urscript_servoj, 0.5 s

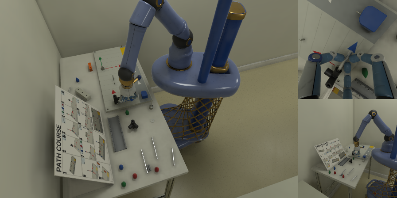R joints -40 34 7 120 -30 37 -40, 357 223 47, 9 -24 -97, -35 90 -26, 13, tips 0 -17 132, 11 7 131, -12 7 131. Torso joints 563. Base. Camera 193 917 868, 4 -64 -77, -100 -5 -1
servoj([-0.7006, 0.5929, 0.1192, 2.0861, -0.5149, 0.6497, -0.6948])
rq_move(231)
set_thumb([0.000, -0.017, 0.132])
set_index([0.011, 0.007, 0.131])
set_middle([-0.012, 0.007, 0.131])
set_torso([0.563])
set_base([0.000, 0.000, 0.0000])

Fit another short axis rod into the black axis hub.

servoj([-0.6985, 0.5842, 0.1241, 2.0840, -0.5094, 0.6607, -0.6997])
rq_move(211)
set_thumb([0.000, -0.021, 0.133])
set_index([0.017, 0.010, 0.133])
set_middle([-0.017, 0.010, 0.133])
